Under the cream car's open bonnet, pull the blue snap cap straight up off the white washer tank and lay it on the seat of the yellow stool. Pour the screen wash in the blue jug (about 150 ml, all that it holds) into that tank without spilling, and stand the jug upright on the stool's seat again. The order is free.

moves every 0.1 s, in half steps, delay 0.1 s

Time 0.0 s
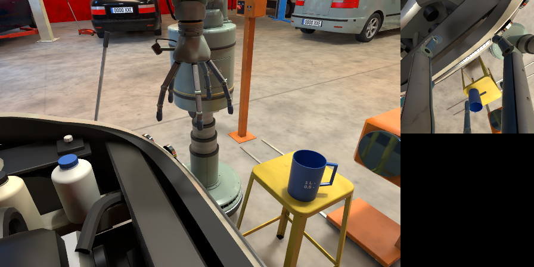C531 R494577408500600500589500546182t500400692i595469692m559581692r441581692l405469692e494460444

hold
R488502504500504500500t500506500i494502500m497495500r503495500l506502500
R466504507500508500500t500512500i489504500m493491500r507491500l511504500
R439508511500512500500t500511500i489503500m493491500r507491500l511503500
R418510515500518500500t500508500i490503500m494491500r506491500l510503500
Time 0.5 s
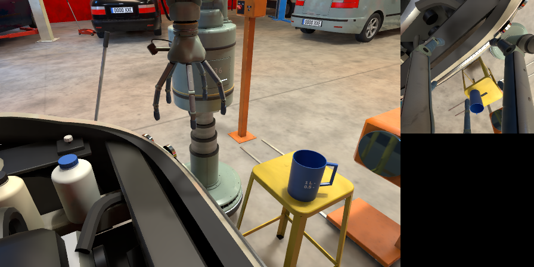C531 R490578409500600500590500543168t500410692i585472692m553573692r447573692l415472692e492460445

R403512519500522500500t500505500i490503500m494491500r506491500l510503500
R396512521500522500500t500505500i490503500m494491500r506491500l510503500
R393512521500524500500t500506500i490503500m494491500r506491500l510503500
R393514521499524503500t500508500i490503500m494491500r506491500l510503500
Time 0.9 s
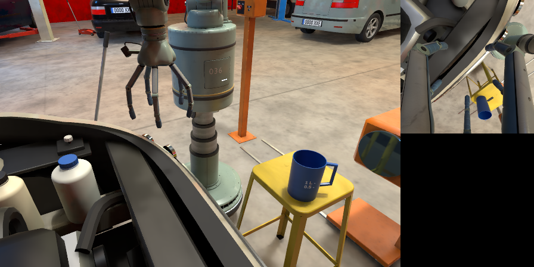C531 R469580413501600500596499528144t500418692i573476692m545562692r455562692l427476692e477462447

R396514521499524503500t500508500i490503500m494491500r506491500l510503500
R396514521501524502500t500509500i489503500m493491500r507491500l511503500
R393514521501524502500t500509500i489503500m493491500r507491500l511503500
R393516521499522503500t500509500i489504500m493491500r507491500l511504500
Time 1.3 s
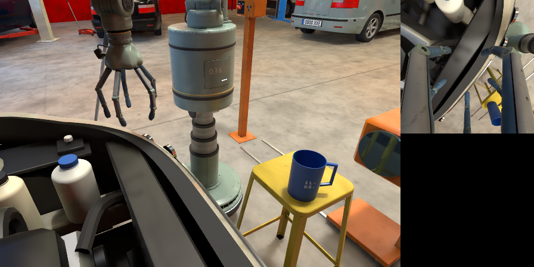C531 R446583418501600500599499510116t500430692i559481692m536550692r464550692l441481692e461466451

R396518521499522503500t500509500i489504500m493491500r507491500l511504500
R393516518499524503500t500510500i495501500m497496500r503496500l505501500
R394518520499524503500t500510500i496501500m498497500r502497500l504501500
R396518521499524503500t500510500
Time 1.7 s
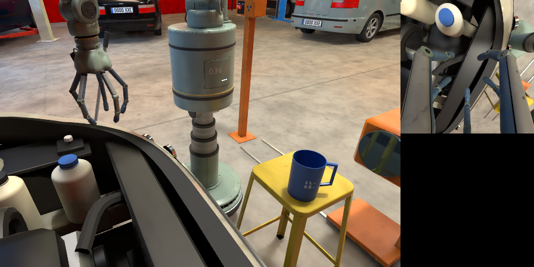C531 R424587422501600500600499493093t500443692i548484692m529541692r471541692l452484692e448473455

R394518520499524503500t500504500i491503499m494492499r506492499l509503499
R396520521502522503500t500514497i477507495m486480495r514480495l523507495
R399520519501522504500t500504499i497501499m498498499r502498499l503501499
R407518516499520503500t500498500i510497501m506509501r494509501l490497501
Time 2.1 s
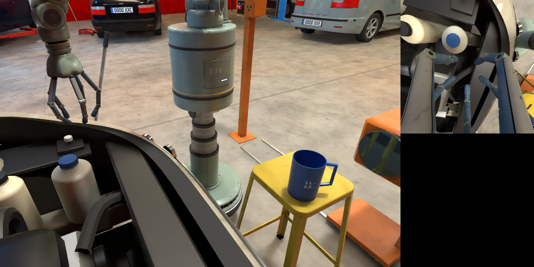C531 R401590427501600500597499477060t500457690i531490689m519526689r481526689l469490689e438485455

R419516513499518503500
R432514511499514503500m504505501r496505501
R451510507499512503500
R466510504499508503500
